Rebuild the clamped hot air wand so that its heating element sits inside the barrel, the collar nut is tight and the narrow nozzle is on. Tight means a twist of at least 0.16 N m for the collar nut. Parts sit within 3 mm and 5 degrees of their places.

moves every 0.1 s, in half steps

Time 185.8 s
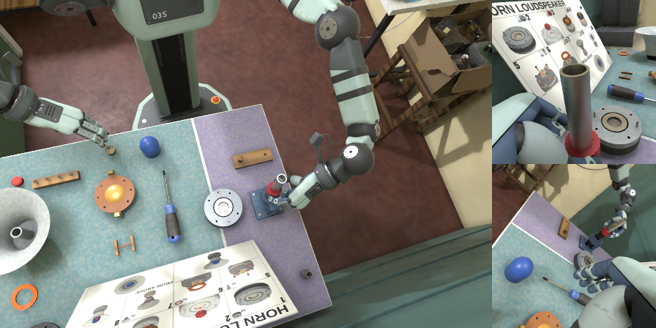C570 R426655319500600500599500489080t513490603i518589604m503589605r489590602e423557351 L535673294439574528541500591019t513484605i513442605m506462553r491464547e561619368

L502500500500512500500
L502500500500508500500
L502500502500506500500
Lt497481495i502516495
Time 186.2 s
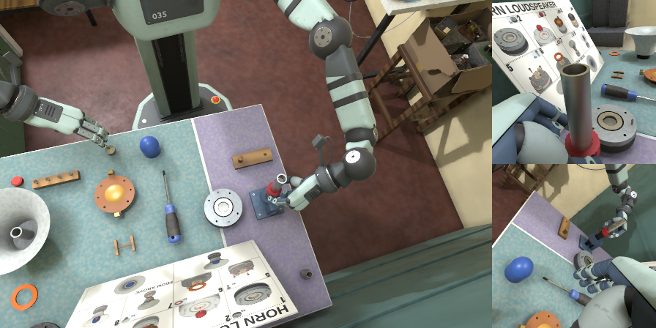C570 R426655319500600500599500489080t513490603i518589604m503589605r489590602e423557351 L535673294440574531546500589019t513484605i513442605m506462553r491464547e559625367

hold
hold
L500498504
hold
L502500502
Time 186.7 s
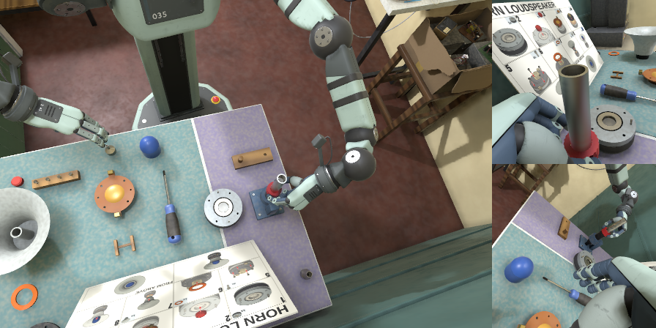C570 R426655318500600500599500489080t513490603i518589604m503589605r489590602e423557351 L535673294440574531546500589019t511483605i512442605m506462553r491464547e559624367

hold
Lt499484496i503514496
Lt499493499i501506499
Lt500501500i499500500
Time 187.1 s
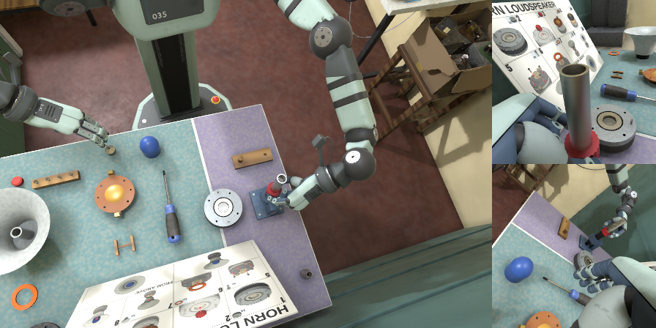C570 R426655319500600500599500489080t513490603i518589604m503589605r489590602e423557351 L535673294440574531546500589020t512484605i513441605m506462553r491464547e559625367

Li499499500
hold
Lt499500500i500499500
Lt499502500i500498500
Lt499505500i500493500m500501502r500501502
Lt500509499i500490499m500501505r500501504
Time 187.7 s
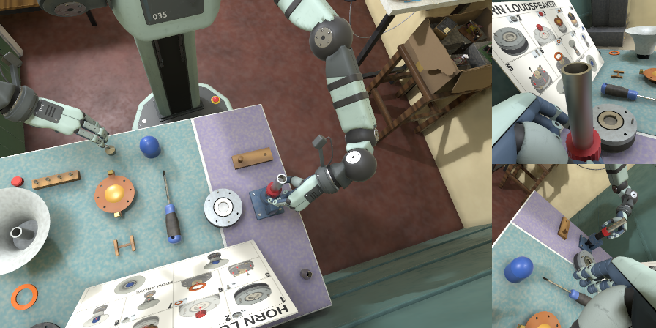C570 R427655318500600500599500489080t513490603i518589604m503589605r489590602e423557351 L535673294440574531546500589027t511488605i512436605m506463554r491465548e559625367

L498498504t501506500i501491500m500502506r501502505
Lt501503500m500501506r501501505
Lt501500500i501499500m500500505r500501504
Lr500500503
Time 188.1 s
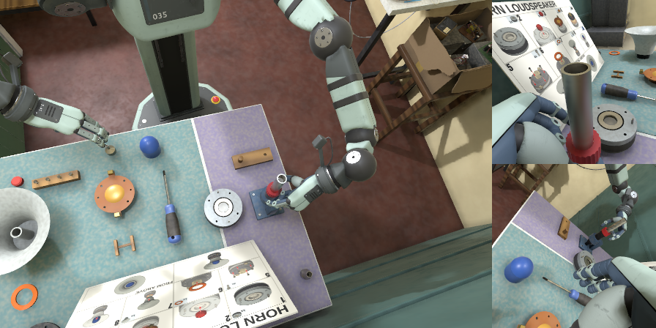C570 R427655318500600500599500489080t513490603i518589604m503589605r489590602e423557351 L535673294440574531546500589034t512493605i513429605m506464561r492466554e559625367

L500498504500498500500r500500502
L502498502498494500500
L502498502498488498500m500500501
L500498504500482500500
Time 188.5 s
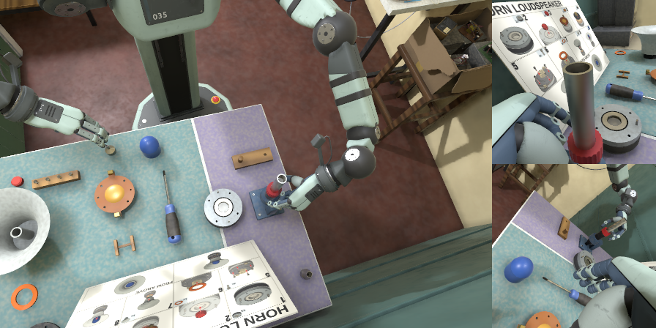C570 R427655318500600500599500489080t513490603i518589604m503589605r489590602e423557351 L535673293439574527541500591034t512492604i513430605m506463562r492466555e560622368

L500498506500474500500
L500500506500468500500
L502498506500464500500
L502498506500462500500
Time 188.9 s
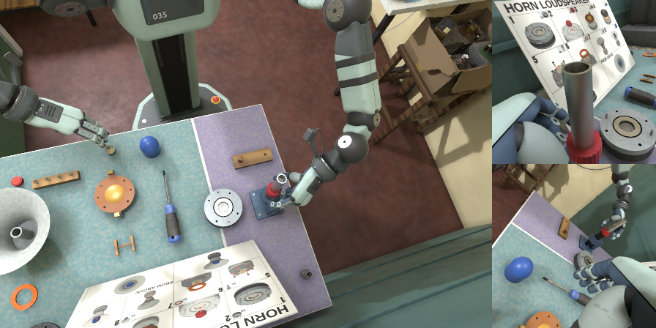C570 R427655319500600500599500489080t513490603i518589604m503589605r489590602e423557351 L535673294434574512519500598034t512492604i513430605m506463562r492466555e561608370

L504498506500462500500
L502498506500464500500
L502498506500464500500
L500498508500464498500
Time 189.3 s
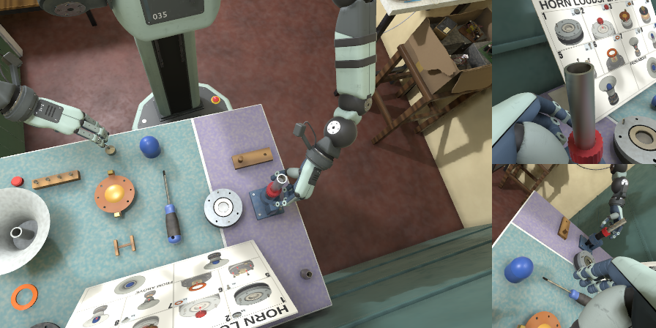C570 R427655318500600500599500489080t513490603i518589604m503589605r489590602e423557351 L536673294433574495492500600034t512492604i513430605m506463562r492466555e560596374

L500500508500462498500
L500500506500462500500
L498500506498464500500
L498500506500464500500
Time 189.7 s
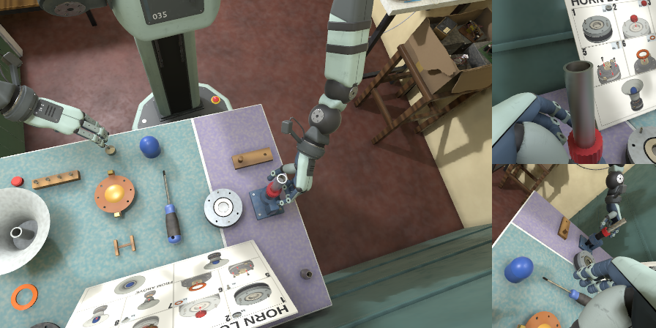C570 R427655319500600500599500489080t513490603i518589604m503589605r489590602e423557351 L536674294437574477466500594034t513492604i513430605m506463562r492466555e558589376

L498500506500464500500
L498498504500464500500
L498498506500464500500
L498498506500462498500
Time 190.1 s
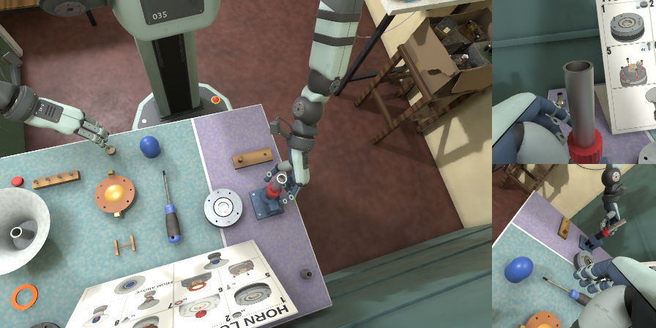C570 R427655318500600500599500489080t513490603i518589604m503589605r489590602e423557351 L536674295445574461442500582034t513492604i513430605m506463562r492466555e554584376

L498498506500462498500
L496498506500464500500
L498498504500464500500
L498498504500462500500
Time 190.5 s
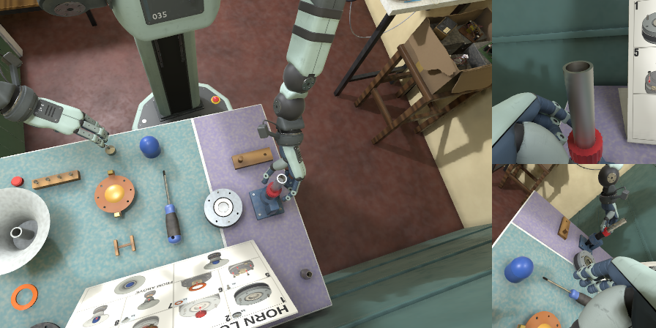C570 R426655318500600500599500489080t513490603i518589604m503589605r489590602e423557351 L536673295458574448423500563034t513492604i513430605m506463562r492466555e547581374

L496500504500462500500
L496502504500464500500
L498500504500464500500
L498500504500462500500
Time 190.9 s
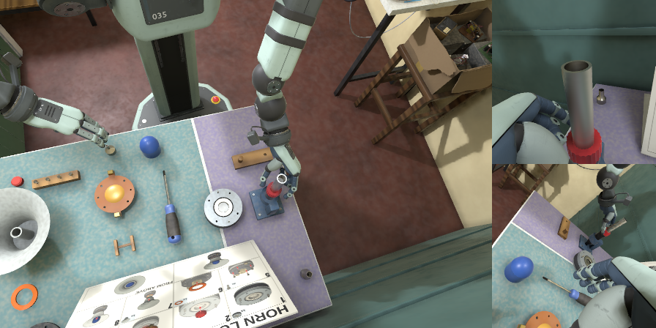C570 R426655318500600500599500489080t513490603i518589604m503589605r489590602e423557351 L536674295472574439409500541034t513492604i513430605m506463562r492466555e538581370

L496498504500462500500
L496498504500462500500
L498498504500462498500
L498498504498462498500
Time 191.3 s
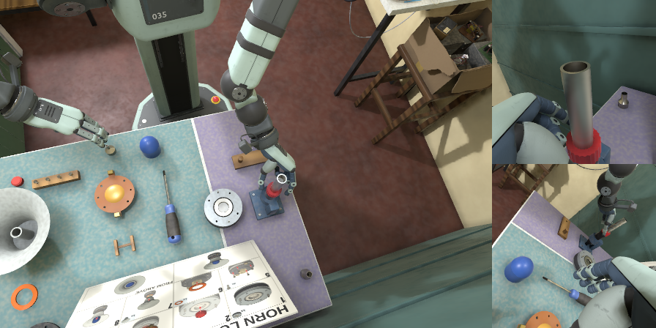C570 R426655318500600500599500489080t513490603i518589604m503589605r489590602e423557351 L536673295490574434401501515034t513492604i513430605m506463562r492466555e527583365

L498500504498462500500
L498500504500462500500
L498498504500462500500
L496498504500464500500e469534482
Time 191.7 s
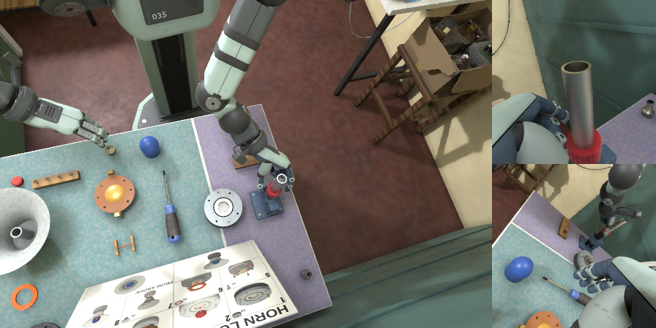C570 R426655318500600500599500489080t513490603i518589604m503589605r489590602e423557351 L535673295508574433401500488034t513492604i513430605m506463562r492466555e519588361

L496500504500468500500
L498500504500474500500
L498500504500482500500
L498498502500488500500
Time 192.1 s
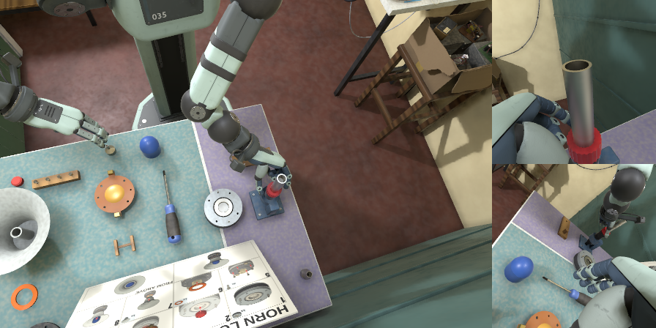C570 R426655318500600500599500489080t513490603i518589604m503589605r489590602e423557351 L535674295519574436404500472034t513492604i513430605m506463562r492466555e514594359

hold
hold
hold
Lt500497500i499503500
Lt500495500i499506500
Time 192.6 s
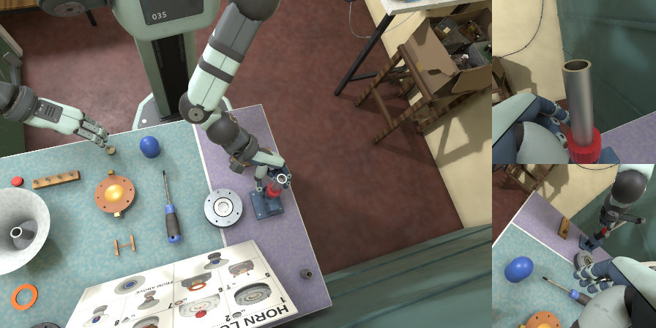C570 R426655318500600500599500489080t513490603i518589604m503589605r489590602e423557351 L535673295520574436405500470032t513492604i513431605m506463562r492466555e513594358

Li500505500
Lt500495500i500505500
Lt500496500i500505500
Lt500496500
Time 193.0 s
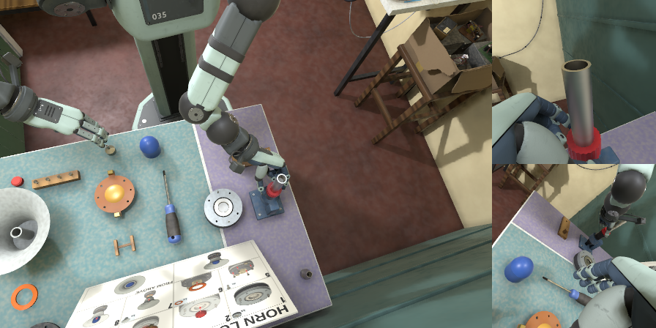C570 R426655318500600500599500489080t513490603i518589604m503589605r489590602e423557351 L535673295520574436404500470023t513486604i512438605m506464562r492466555e513594358

Lt500496500i500504500
Lt500496500i500504500
Lt500496500i500499500
Lt500498500i501503500
Lt500491498i501509498m500500498r500500499
Lt501485496i502516496m500500497r500500497
Lt501484496i502517496
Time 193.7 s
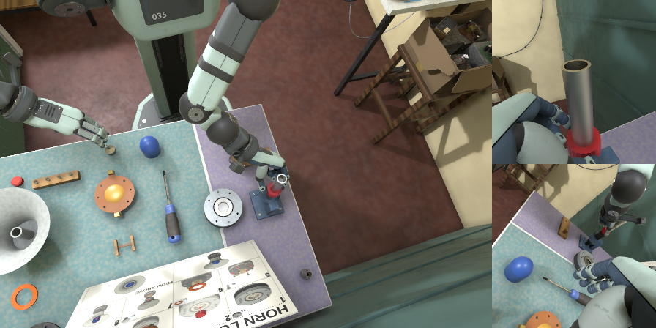C570 R426655318500600500599500489080t513490603i518589604m503589605r489590602e423557351 L535674295520574436404500470018t513482604i513440605m506463560r492466553e513594358

Lt501483496i502518496m500500497
Li502517496m500500497r500500498
Lr500500498
Lt502483496m500500497r500500498
hold
Lm500500497r500500498
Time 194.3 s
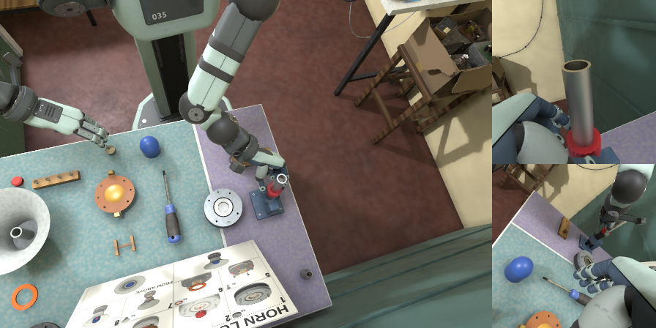C570 R426655318500600500599500489080t513490603i518589604m503589605r489590602e423557351 L535673295520574436404500470018t513482604i512440605m506463556r492466550e513594358

L502498502498504500500
L504498502498506500500
L504498502500508500500m500499498r500499498
L504498502500510500500
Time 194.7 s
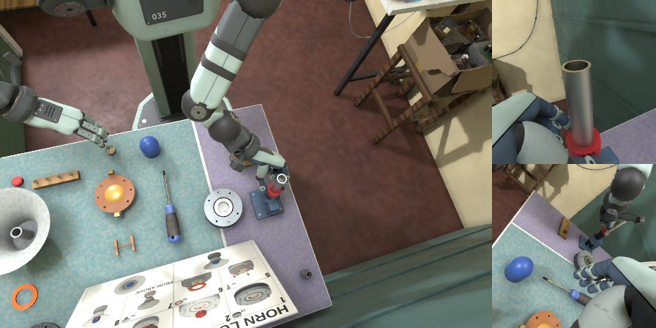C570 R426655318500600500599500489080t513490603i518589604m503589605r489590602e423557351 L535673295517574435403501475019t513482604i512441605m506463553r492466548e514593359

L504498502500514500500
L504498502500516500500
L504498502500518500500r500499499
L504498502500520502500
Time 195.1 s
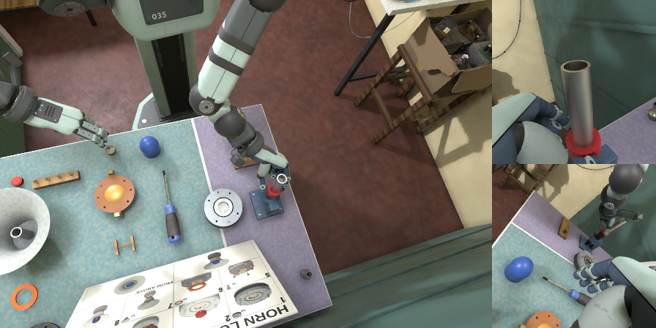C570 R426655318500600500599500489080t513490603i518589604m503589605r489590602e423557351 L535673295510574434401501487019t513482604i512441605m506462552r492465547e517591360

L504498502500522502500
L504498502498522500500
L504498502498522500500
L504498502500522500500
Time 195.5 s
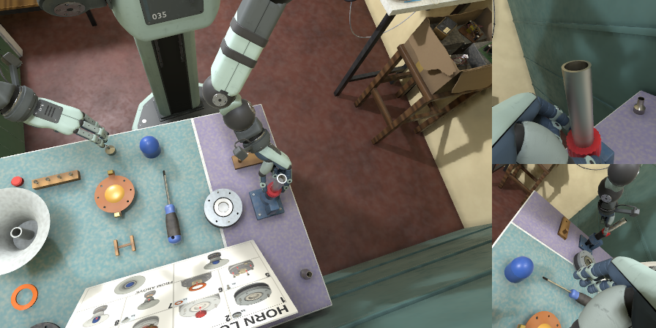C570 R426655318500600500599500489080t513490603i518589604m503589605r489590602e423557351 L535673295499574433400501502019t513483604i512441605m506462552r492464546e522587362

L504498502500522500500
L504498502500522500500
L504498502500522500500
L504500502500522500500
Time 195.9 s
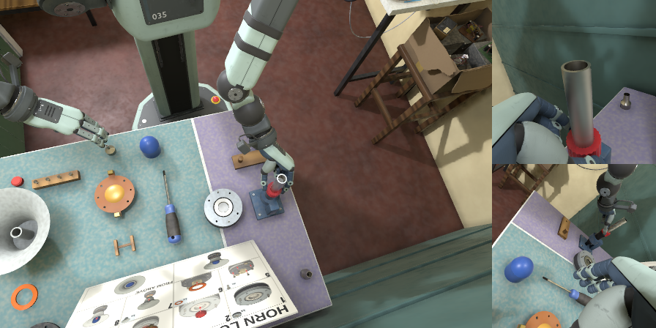C570 R426655318500600500599500489080t513490603i518589604m503589605r489590602e423557351 L535673295489574434402501518019t513483604i512441605m506462552r492464546e527584364

L504500502500522500500
L506498502500522502500
L504498502500522502500
L504498502500522500500
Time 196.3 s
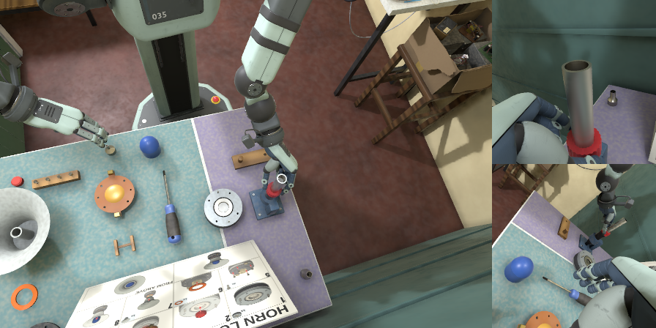C570 R426655318500600500599500489080t513490603i518589604m503589605r489590602e423557351 L536673295478574437406500533019t513483604i512441605m506462552r492464546e534582367

L504498502500520500500
L504498502500514500500
L504498502500510500500t500483496
L502498502500508500500
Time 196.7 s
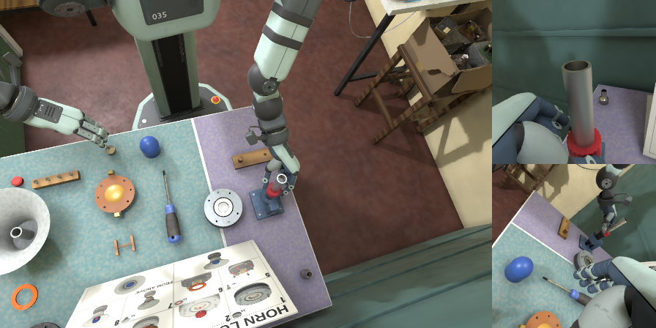C570 R426655318500600500599500489080t513490603i518589604m503589605r489590602e423557351 L536673295472574439409501542019t513483604i512441605m506462552r492464546e538581369

L502498502500506500500
L504498502500506500500
L504498502500510502500
L504498500500516502500
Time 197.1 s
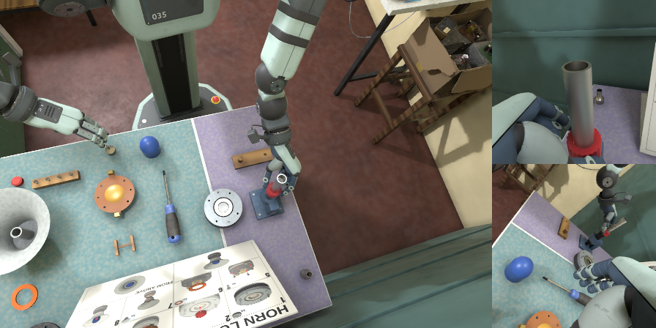C570 R426655318500600500599500489080t513490603i518589604m503589605r489590602e423557351 L536673295468574441412500548019t513483604i512441605m506462552r492464546e540581371

L504498500500520500500
L504498500500522500500
L504498500500520500500
L504498500498514500500
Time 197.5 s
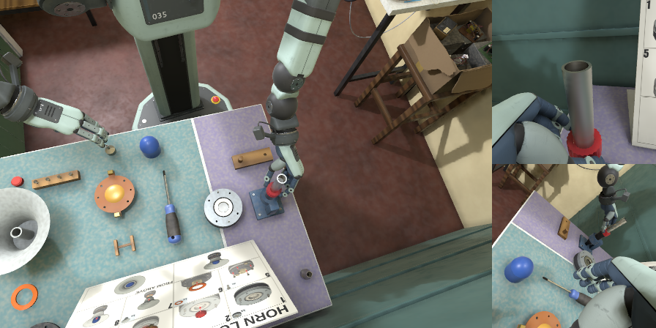C570 R426655318500600500599500489080t513490603i518589604m503589605r489590602e423557351 L536673295460574446420500560019t513483605i512441605m506462552r492464546e546581373

L502498500498510500500
L502496502500508500500
L502496502500508500500
L502498500500508500500
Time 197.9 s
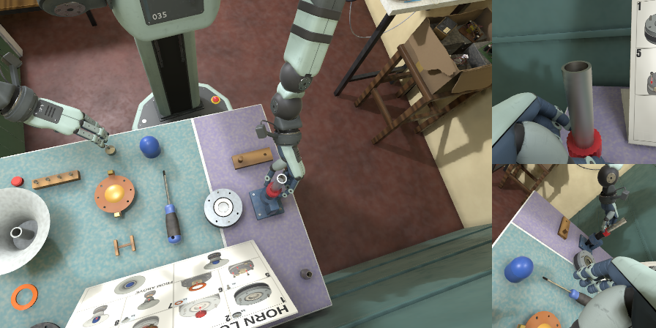C570 R426655318500600500599500489080t513490603i518589604m503589605r489590602e423557351 L536673295457574448424501564019t513483605i512442605m506462552r492464546e548581374

L502498500500508500500
L502498500500514500500
L502498500500520500500
L504498500500522502500
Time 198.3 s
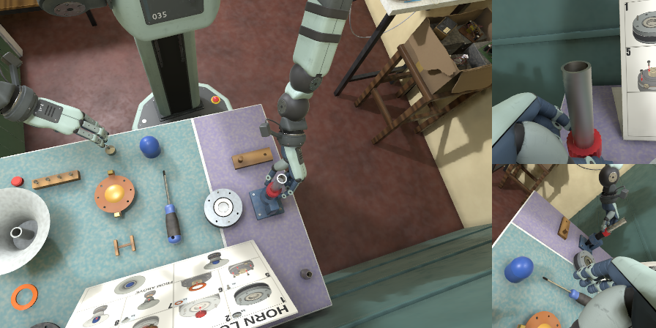C570 R426655318500600500599500489080t513490603i518589604m503589605r489590602e423557351 L536673295452574454431501572019t513483605i512441605m506462552r492464546e550582375

L504498500500522502500
L504498500500522500500
L502498498500522500500
L502498500500522500500
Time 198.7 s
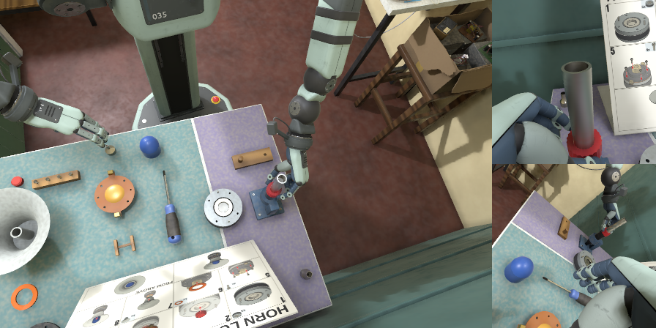C570 R426655319500600500599500489080t513490603i518589604m503589605r489590602e423557351 L536673294445574462443500582019t513484605i512442605m506462552r492464546e554584377

L504498500498522500500
L504498500498522500500
L504500500500522500500
L502500500500522500500
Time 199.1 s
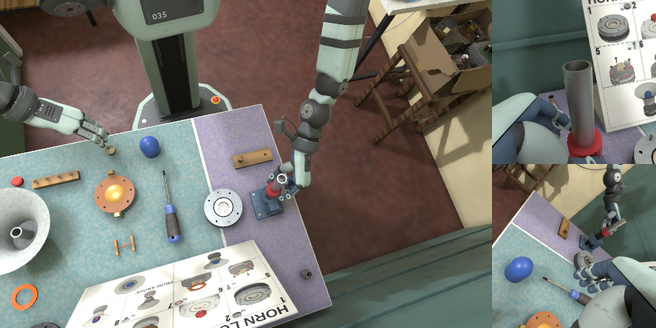C570 R426655318500600500599500489080t513490603i518589604m503589605r489590602e423557351 L536673294440574471457501590019t513484605i512442605m506462552r492464546e557587377

L502498500500522500500
L502498500500522500500
L500500500500522500500
L500500500500522500500
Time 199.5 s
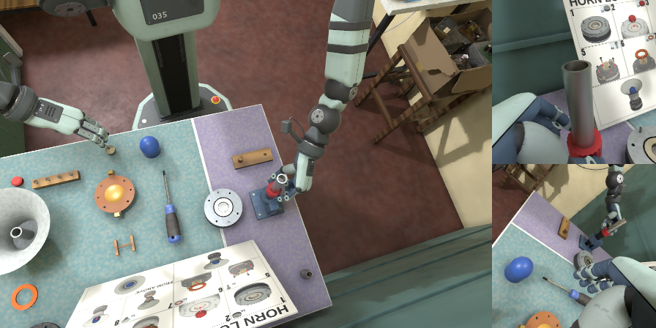C570 R426655318500600500599500489080t513490603i518589604m503589605r489590602e423557351 L536673294436574480471501596019t513483605i512442605m506462552r492464546e559590377

L502500500500522500500
L502500500502522500500t499481496
L500500500502522500500
L500498500500522500500
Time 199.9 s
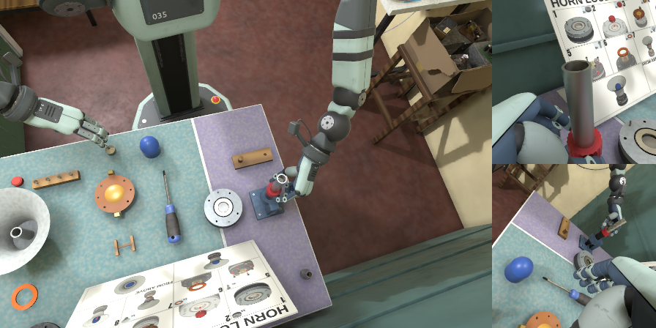C570 R426655318500600500599500489080t513490603i518589604m503589605r489590602e423557351 L536673294434574491487500599019t513483605i512442605m506462552r492464546e560593375

L500498500500522500500
L502498500500522500500
L502498500500522500500
L502498500500522500500
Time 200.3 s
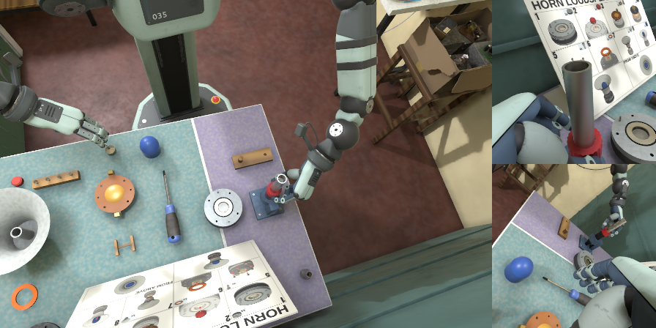C570 R426655318500600500599500489080t513490603i518589604m503589605r489590602e423557351 L536673294433575502503500600019t513483605i512441605m506462552r492464546e561598374

L500500500500522500500
L502500500500522500500
L502500500500522502500
L500498498500520502500
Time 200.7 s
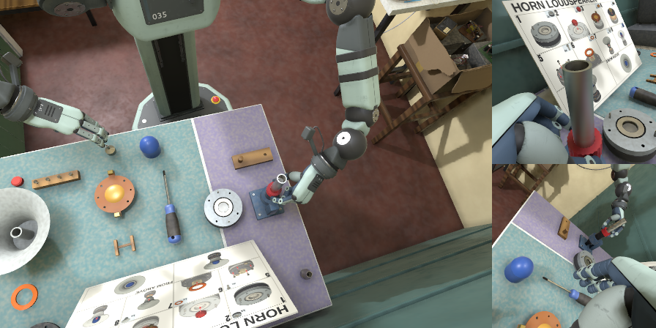C570 R426655319500600500599500489080t513490603i518589604m503589605r489590602e423557351 L536674294434574512519500598019t513483605i512441605m506462552r492464546e562605372

L500498498500520500500
L498498498500522500500
L498498498500522500500
L498498500500520500500
